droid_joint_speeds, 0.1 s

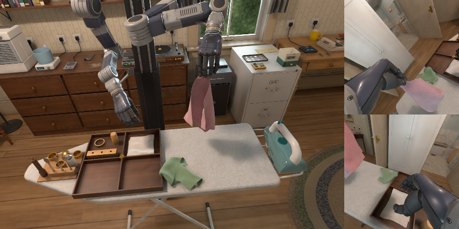R joints 24 -21 -30 108 19 -46 -2, 391 -34 1043, 8 47 -88, 99 4 11, 50, tips 15 14 124, 21 79 125, 4 80 125, -13 80 122, -27 82 109. L joints -35 80 84 120 -37 -111 -95, 450 247 1278, 16 -7 -99, -90 40 -17, 0, tips 14 -43 125, 23 -51 126, 4 -52 126, -13 -47 121, -27 -49 110. Torso joints 840. Base. Camera 1123 97 1649, -77 3 -64, 8 100 -5

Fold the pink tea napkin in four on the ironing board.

[0.00, 0.00, 0.00, 0.00, 0.00, 0.00, 0.00, 0.48, 0.000, 0.000, 0.000, 0.000, 0.000, 0.000, 0.000, 0.000, 0.000, 0.000, 0.000, 0.000, 0.000, 0.000, 0.000, 0.00, 0.00, 0.00, 0.00, 0.00, 0.00, 0.00, 1.00, 0.000, 0.000, 0.000, 0.000, 0.000, 0.000, 0.000, 0.000, 0.000, 0.000, 0.000, 0.000, 0.000, 0.000, 0.000, 0.000, 0.000, 0.000, 0.00]
